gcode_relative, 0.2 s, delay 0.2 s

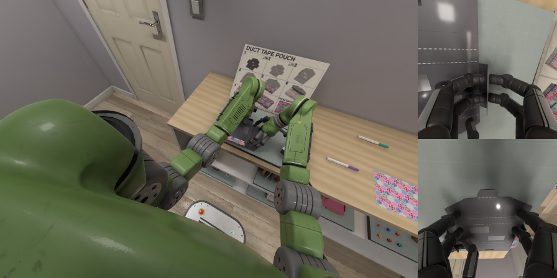R 552 21 45, -3 40 -92, -100 -8 0, 99, tips 17 -55 146, 18 60 146, -18 55 147, -18 -55 147. L 636 116 35, 25 2 -97, 97 7 25, 0, tips 19 7 130, 18 -6 130, -18 -6 130, -18 7 131. Base. Camera 91 34 647, 46 26 -85, 49 -87 0

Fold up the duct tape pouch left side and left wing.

T1 G91 G1 X0.0 Y0.0 Z0.0 A0.0 B0.0 C0.0 S95.9
T2 G91 G1 X0.2 Y0.1 Z-0.2 A-0.1 B-0.2 C-0.1 S0.1
